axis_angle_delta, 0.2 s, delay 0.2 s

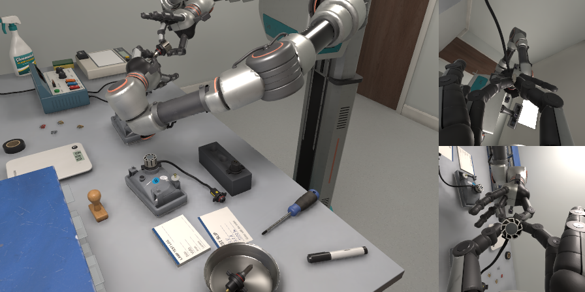R 535 92 323, 64 70 -31, 42 1 91, 26, tips 0 -23 144, 23 92 138, 0 20 145, -23 96 135. L 583 119 298, -41 -91 6, 52 -18 83, 0, tips 0 11 143, 23 -78 145, 0 -5 143, -23 -78 145. Camera 708 1092 630, -26 -80 -55, -95 32 0

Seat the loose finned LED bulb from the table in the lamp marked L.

right position: 0.0 0.0 0.0; gripper: 1.1; thumb: 0.0 3.0 -1.5; index: 0.0 -0.6 0.3; middle: 0.0 -4.3 -2.6; ring: 0.0 -0.9 0.5
left position: 0.0 0.0 0.0; thumb: 0.0 -2.6 -1.6; index: 0.0 0.0 -0.1; middle: 0.0 3.2 -2.2; ring: 0.0 0.0 0.0
